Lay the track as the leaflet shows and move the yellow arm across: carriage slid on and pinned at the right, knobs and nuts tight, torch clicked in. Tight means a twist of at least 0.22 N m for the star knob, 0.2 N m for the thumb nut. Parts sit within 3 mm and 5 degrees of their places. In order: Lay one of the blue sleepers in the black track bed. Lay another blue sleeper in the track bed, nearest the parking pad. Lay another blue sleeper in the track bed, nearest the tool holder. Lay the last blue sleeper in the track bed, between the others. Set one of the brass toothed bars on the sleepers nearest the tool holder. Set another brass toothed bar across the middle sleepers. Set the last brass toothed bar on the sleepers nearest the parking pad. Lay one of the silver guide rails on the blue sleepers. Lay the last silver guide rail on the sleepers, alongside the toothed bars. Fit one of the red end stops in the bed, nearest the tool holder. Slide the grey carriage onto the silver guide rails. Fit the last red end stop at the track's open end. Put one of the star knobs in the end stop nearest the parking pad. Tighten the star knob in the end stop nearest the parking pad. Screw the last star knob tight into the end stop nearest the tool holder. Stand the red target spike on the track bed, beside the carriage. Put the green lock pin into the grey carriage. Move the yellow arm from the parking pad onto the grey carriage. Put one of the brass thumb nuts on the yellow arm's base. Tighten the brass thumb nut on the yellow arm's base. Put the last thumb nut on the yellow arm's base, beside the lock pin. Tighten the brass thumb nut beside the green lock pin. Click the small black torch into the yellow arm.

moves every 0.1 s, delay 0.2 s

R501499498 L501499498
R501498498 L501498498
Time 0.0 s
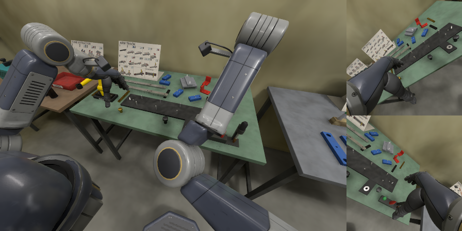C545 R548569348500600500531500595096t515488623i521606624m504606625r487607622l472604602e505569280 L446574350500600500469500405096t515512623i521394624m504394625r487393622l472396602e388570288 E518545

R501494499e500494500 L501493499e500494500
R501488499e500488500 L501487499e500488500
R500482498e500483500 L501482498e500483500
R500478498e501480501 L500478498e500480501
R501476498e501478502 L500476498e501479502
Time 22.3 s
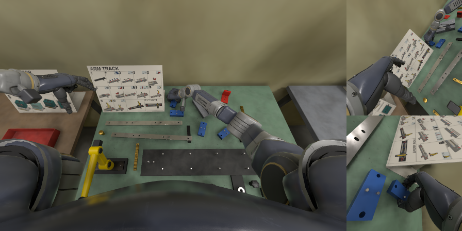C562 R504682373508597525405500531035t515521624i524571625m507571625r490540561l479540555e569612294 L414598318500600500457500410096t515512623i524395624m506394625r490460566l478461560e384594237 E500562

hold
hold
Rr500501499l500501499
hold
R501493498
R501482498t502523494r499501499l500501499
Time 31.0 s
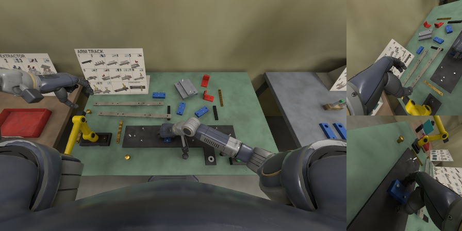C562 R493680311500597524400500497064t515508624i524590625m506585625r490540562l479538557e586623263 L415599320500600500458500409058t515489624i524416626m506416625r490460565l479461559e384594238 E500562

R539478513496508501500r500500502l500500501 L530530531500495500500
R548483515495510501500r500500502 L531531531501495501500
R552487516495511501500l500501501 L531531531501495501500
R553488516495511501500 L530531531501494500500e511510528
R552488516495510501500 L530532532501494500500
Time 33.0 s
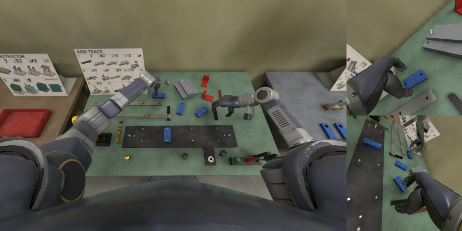C562 R569655335499600500414500550063t515508624i523586625m506585625r490540566l479539559e613602250 L475670387499600499494499400060t515491624i524416626m506416625r490460566l479461559e426607297 E500562

L498504499501499499500
hold
hold
hold
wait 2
R498500499 L498499498
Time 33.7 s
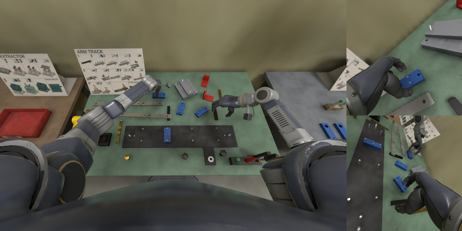C562 R569655335500600500414500550063t515508624i523586625m506585625r490540566l479539559e613602250 L476675388500600500495500400060t515491624i524416626m506416625r490460566l479461559e429607298 E500562

hold
L499499498
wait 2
L498508500
L498516501500500501500
L499520500
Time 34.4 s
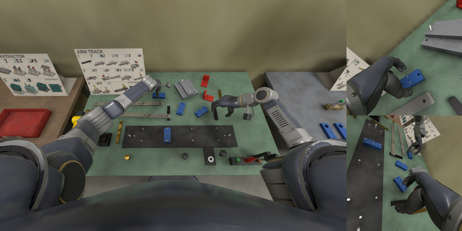C562 R569655335500600500414500550063t515508624i523586625m506585625r490540566l479539559e613602251 L475675387500600500495500400060t515491624i524416626m506416625r490460566l479461559e429607297 E500562

L499518499
L499511498
hold
hold
L500499499
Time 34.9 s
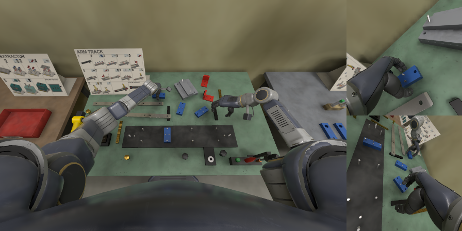C562 R569655335500600500414500550063t515508624i523586625m506585625r490540566l479539559e613602250 L475684388499600500495500400060t515491624i524416626m506416625r490460566l479461559e433608298 E500562

hold
Lt500495500i500504500m500504500
L499499499m500505500
Lt500495500i500505500
Lt500496500i500505500m501505500
Lt500496500i500505500m501505500
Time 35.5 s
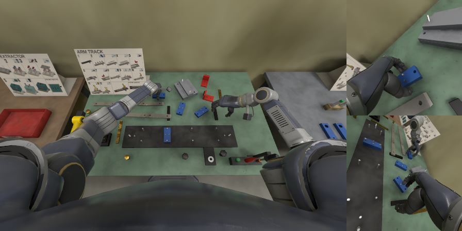C562 R569655335499600500414500550063t515508624i523586625m506585625r490540566l479539559e613602250 L475684388499600500495500400056t515489624i524418626m506418625r490460566l479461559e433608298 E500562

Lt500496500i500505500m500505500
Lt500496500i500506500m500505500
Lt500496500i500506500m500505500
Lt500496500i500506500m500505500
Lt500501500i500501500m500505500
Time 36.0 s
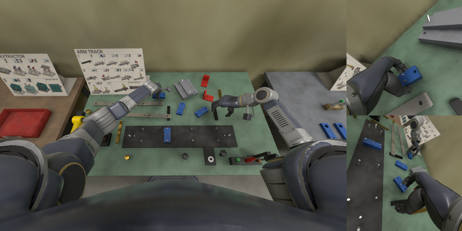C562 R569655335500600500414500550063t515508624i523586625m506585625r490540566l479539559e613602250 L475684388499600500495500400041t515482624i524426626m506426625r490460566l479461559e433608298 E500562

Lt500495499i500503499m500502499
Lt501485497i499507498m500505498r500500497l500500498
Lt502476494i499511497m499508496
Lt502476494m499510496r500500497l501500497
Lt502476494i499512497m499511496r500500497
Lm500511497r500500497l501499498
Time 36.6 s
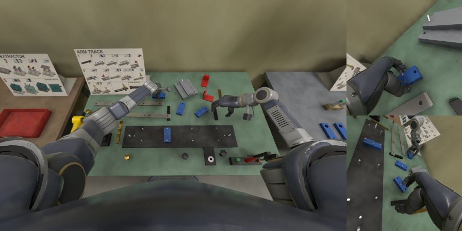C562 R569655335500600500414500550063t515508624i523586625m506585625r490540566l479539559e613602250 L475684388499600500495500400035t515480624i524430625m506430625r490460564l479461558e433608298 E500562

L499498499r500500497l501499498
L499493499r500500497l500500498
L500487499i498512497l500500498
L500482499r500499497l500500498
L499480499
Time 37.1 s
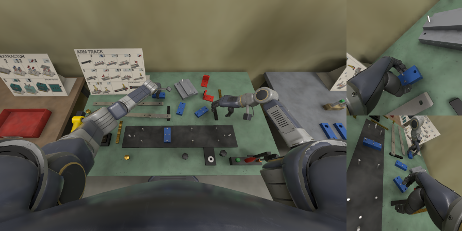C562 R569655335500600500414500550063t515508624i523586625m506585625r490540566l479539559e613602250 L475682388499600500495500400035t515480624i524430625m507430625r490460560l479460554e433608297 E500562

L499486499l500499498
hold
Lr499499499
hold
hold
L499498498r500499499l500499499
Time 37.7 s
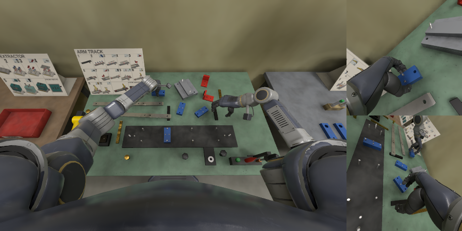C562 R569655335500600500414500550063t515508624i523586625m506585625r490540566l479539559e613602250 L475676388499600500495500400035t515480624i524430625m507430625r490459557l478459552e430608297 E500562

L494494496500503500500e491498499
L484489493500509500500e479498494
L477485488500515500500e471499487
L476485482500518499500e469500482
L481488476500519499500e471501479
L488492469500519500500e474503477
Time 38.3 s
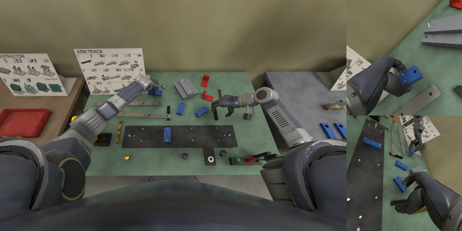C562 R568655335499600500414500550063t515508624i523586625m506585625r490540566l479539559e613602250 L469672385499600500482500402035t515480624i524430625m507430625r490458556l478458551e422607294 E500562

L493495464500519500500e477504475
L495495462499519500500e480504475
L495496461499519500500e482502476
L495497461499519500500e483501476
L494496462499519500500e484499477
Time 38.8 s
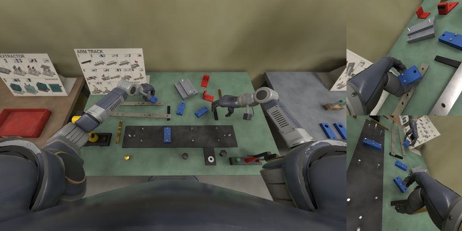C562 R569655335499600500414500550063t515508624i523586625m506585625r490540566l479539559e614602251 L463668369499600501449500414035t515480624i524430625m507430625r490458556l478458551e408609280 E500562

L495496461499519500500e486498478
L495496461499519499500e487498479
L495497462499519499500e488497480
L495497462499519500500e489496481
L495496461499519500500e490495482
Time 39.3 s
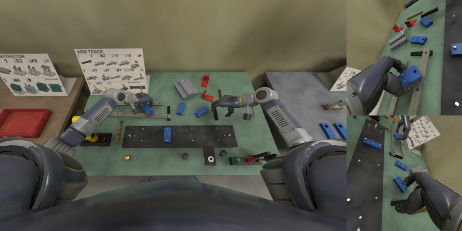C562 R569655335500600500414500550063t515508624i523586625m506585625r490540566l479539559e614603251 L461667350500600501424500435035t515480624i524430625m507430625r490458556l478458551e400610267 E500562

L495496461499519500500e490495483
L494496461499519500500e490494484
L494497461499519500500e491494485
L495497462499519501500e491493486
L495499464499518501500e493493488
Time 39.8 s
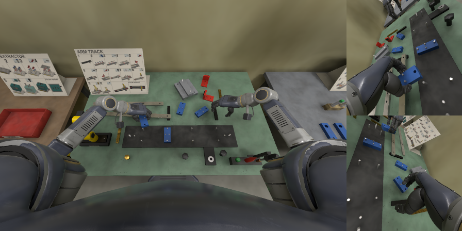C562 R569655335500600500414500550063t515508624i523586625m506585625r490540566l479539559e614602251 L458665328501600501405501469035t515480624i524430625m507430625r490458556l478458551e394607255 E500562

L496504469499516500500e495495490
L497509478499511500500e498498494
L498513490e501502498
L499512497
L500506499
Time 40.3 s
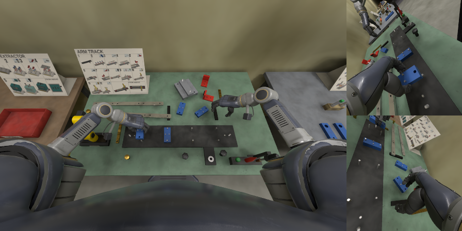C562 R569655335500600500414500550063t515508624i523586625m506585625r490540566l479539559e614602251 L455666311500600501400500499035t515480624i524430625m507430625r490458556l478458551e391605248 E500562

hold
hold
L500499499
hold
hold
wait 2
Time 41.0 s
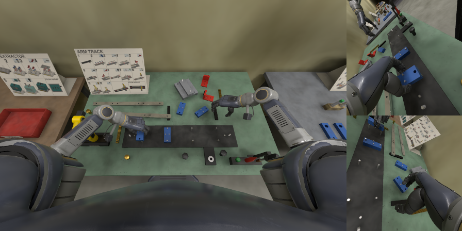C562 R569655335500600500414500550063t515508624i523586625m506585625r490540566l479539559e614602251 L455670310500600500400500500035t515480624i524430625m507430625r490458556l478458551e392606248 E500562

hold
L501499499
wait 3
L500501499
L500503499500501500500
L500504499
L501504499
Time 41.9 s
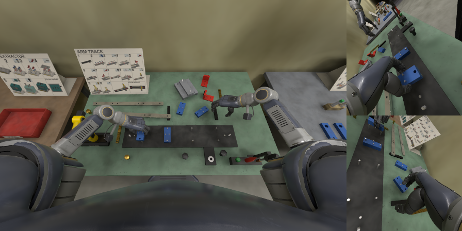C562 R569655335500600500414500550063t515508624i523586625m506585625r490540566l479539559e614602251 L455670311500600500400500500035t515480624i524430625m507430625r490458556l478458551e392606248 E500562

L501505499
L500507499
L500511498
L500513498
L500513499
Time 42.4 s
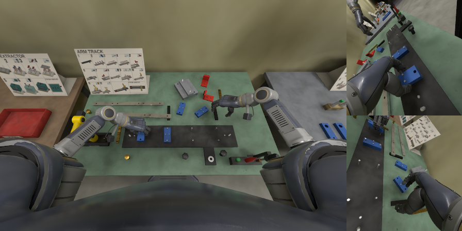C562 R569655335500600500414500550063t515508624i523586625m506585625r490540566l479539559e614602251 L456673311500600500400500501035t515480624i524430625m507430625r490458556l478458551e393607249 E500562

L500512499
L500508499
hold
hold
hold
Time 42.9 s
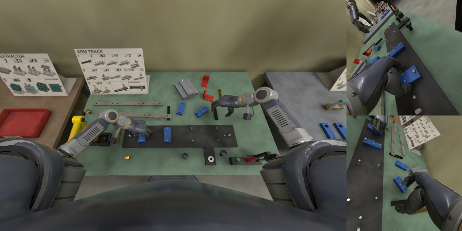C562 R569655335500600500414500550063t515508624i523586625m506585625r490540566l479539559e614602251 L456680310500600500400500501035t515480624i524430625m507430625r490458556l478458551e395610249 E500562

hold
Rt500501500i500498500m500499500 L500500499t500488498i500506499m500506498
Lt499500500i500501500m500501500
Ri500499500 Lt500501500i500498500m500498500
Rt500501500 Lt500502500i500497500m500497500
Lt500503500i500496500m500496500
Lt500507500i500492500m500491500r500501502l500501501
Lt500511500i500488500m500488500r500503503l501503503
Lt500508500r500501506l500501504
Lt500504500r500501504l500501503
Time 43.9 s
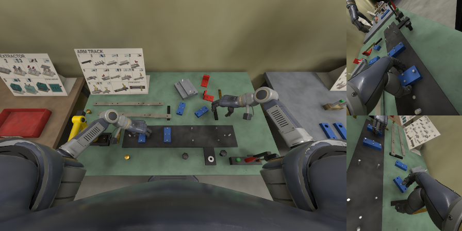C562 R569655335500600500414500550060t515509624i523584625m506584625r490540566l479539559e614602251 L456681311500600500400500501045t515484624i524425625m507425625r490458556l478458551e395610249 E500562

Lr500500503l501501506
Lr500500502
Lr500500502
R496502503500503500500 L499493499r500500502
R488507510500507500500 L499481499r500500502
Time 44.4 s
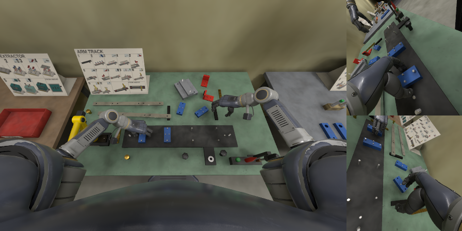C562 R569655335500600500414500550060t515509624i523584625m506584625r490540566l479539559e614602251 L456681311500600500400500501062t515492624i524415625m507415625r490460562l479461557e395610249 E500562

R481511516500511500500 L491474504500497500500r500500502
R477514520500515500500 L478474513500492500500r500500502
R475515522501516499500e489508517 L466476520500488500500e489487497
R474515523501516499500 L460480523500486499500e490488498
R476517521501515500500 L458483524500485500500e492490499
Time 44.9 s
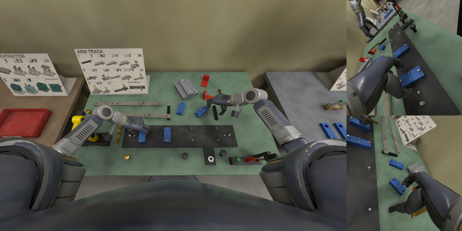C562 R561660342499600499423500564060t515509624i523584625m506584625r490540566l479539559e610606256 L451671313500600500400500495062t515492624i524415625m507415625r490460565l479461559e392606248 E500562

R481520517501513500500 L459483524500485500500e493491501
R488521511501509500500 L459482524500485500500e493490503
R495520504 L459482524500485500500e494490505
R500515500 L462484522500486501500e494491506
R501507499 L468487518500488501500e495492506
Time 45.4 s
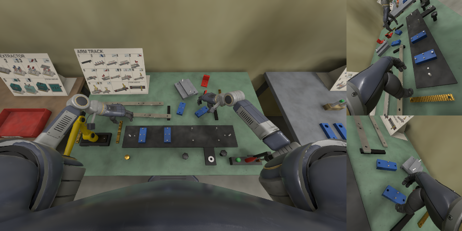C562 R551670353500600499441500581060t515509624i523584625m506584625r490540566l479539559e603611264 L429661327501600500405501467062t515492624i524415625m507415625r490460566l479461559e388600247 E500562

L479491512500492500500e497494505
L491495505
R501500499
hold
hold
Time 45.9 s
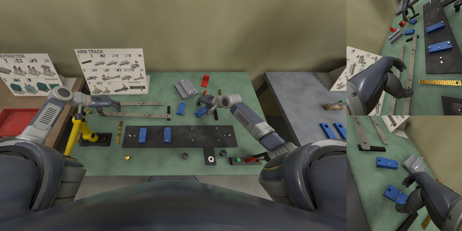C562 R550675353500600500441500581060t515509624i523584625m506584625r490540566l479539559e601612264 L414655336501600500413500451062t515492624i524415625m507415625r490460566l479461559e385597250 E500562

hold
hold
hold
R501499499
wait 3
R501508498
R501516497500501500500
R500520498
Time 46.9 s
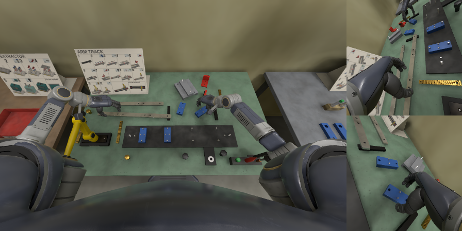C562 R551675353500600500441500581060t515509624i523584625m506584625r490540566l479539559e601612264 L414655336500600500413500451062t515492624i524415625m507415625r490460566l479461559e385597250 E500562

R500518499
R501511499
hold
hold
hold
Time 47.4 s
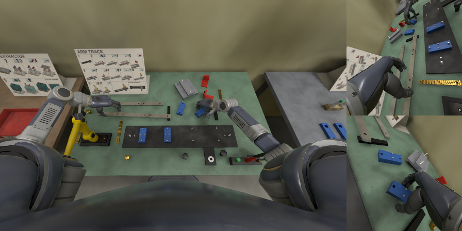C562 R551683353500600500442500581060t515509624i523584625m506584625r490540566l479539559e599615264 L414655336500600500413500451062t515492624i524415625m507415625r490460566l479461559e385597250 E500562

Rt500505500i500495500m500495500
hold
Rt500505500i500495500m500495500
Rt500504500i500495500m500495500
Rt500504500i500495500m500495500
Rt499504500i500495500m500495500
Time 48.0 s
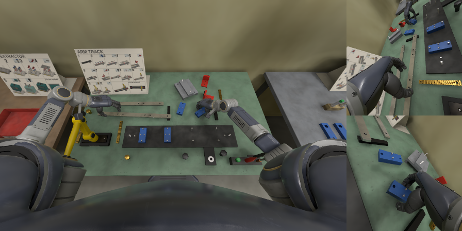C562 R551684353500600500442500581050t515514624i523579625m506579625r490540566l479539559e599615263 L414655336500600500413500451062t515492624i524415625m507415625r490460566l479461559e385597250 E500562

Rt499504500i500495500m500495500
Rt500504500i500495500m500494500
Rt500504500i500495500m500494500
Rt500504500i500495500m500500499
Rt501507499i500497499m500497498r500500499
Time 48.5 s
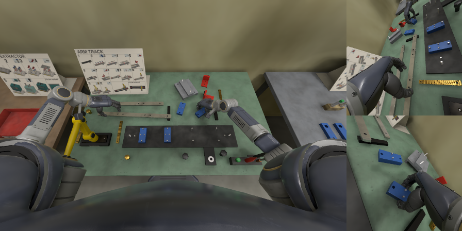C562 R551683353500600500442500581039t515519624i523573625m506573626r490540566l479539559e599615263 L414655336500600500413500451062t515492624i524415625m507415625r490460566l479461559e385597250 E500562

Rt501516497i499494498m500493497r500500497l500500497
Rt502523494i499490497m500488496l501500497
Rm500489497r500500497
R500499499t502523494i499489498m499488497r500500497l501501498
Rl501501498
R500496499r500500497l500500498
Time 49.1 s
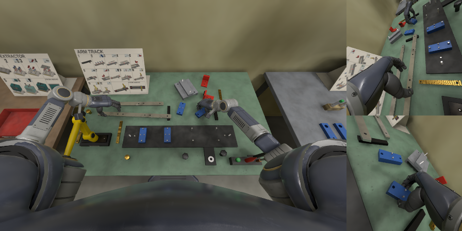C562 R551684353500600500442500581035t515521624i524571625m507571625r490540563l479539557e598615263 L414655336500600500413500451062t515492624i524415625m507415625r490460566l479461559e385597250 E500562

R500491499r500500497l500500498
R500485499
R500480499r500501497l500501498
R501482499
hold
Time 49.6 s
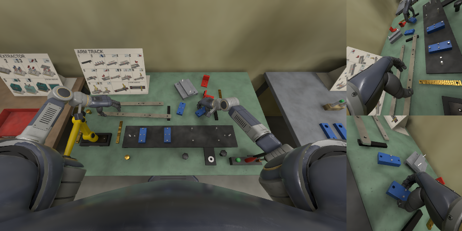C562 R551679352500600500442500581034t515521624i524571625m506571625r490540559l479540553e599614263 L414655336500600500413500451062t515492624i524415625m507415625r490460566l479461559e385597250 E500562

Rt501522494r500501499l500501499
R500499499
hold
R503497493500496500500r499501499e507495499
R507493481500488500500
R511491473500483500500
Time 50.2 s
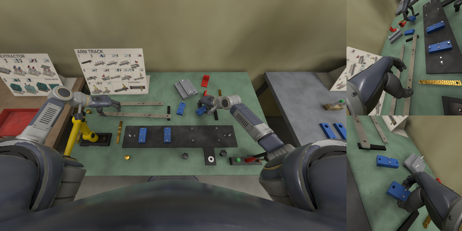C562 R551676352500600500442500581034t515521624i524571625m506571625r490542557l478542551e600614263 L414655336500600500413500451062t515492624i524415625m507415625r490460566l479461559e385597250 E500562

R512491471500481500500
R512491471500481501500
R512491471500481501500
R511491471500481500500
R511491471500481500500
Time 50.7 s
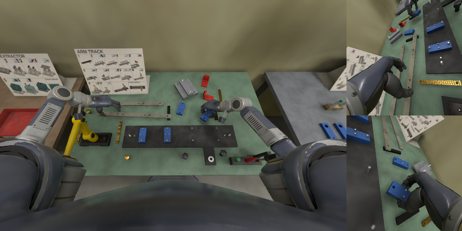C562 R555672341500600500423500564034t515521624i524571625m506571625r489542556l478542551e607609255 L414655336500600500413500451062t515492624i524415625m507415625r490460566l479461559e385597250 E500562

R512491470500481501500e510489490
R512492470499481501500
R512491471499481500500
R512491471500481500500
R511494473500482500500
